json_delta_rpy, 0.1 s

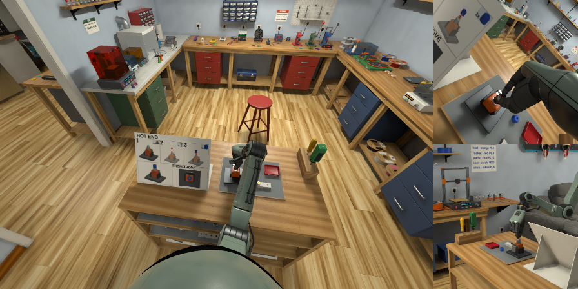R 657 -222 137, 0 -1 -100, 100 8 0, 1, tips 19 43 148, 22 71 150, 8 54 76, -13 52 68. Base. Camera 110 -15 865, 69 -12 -71, -17 -98 0

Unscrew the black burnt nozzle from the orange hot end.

{"arm": {"position": {"x": -0.9, "y": 0.1, "z": 0.2}, "rotation": {"roll": 0.1, "pitch": 0.0, "yaw": 8.5}, "grip": 0.00}}
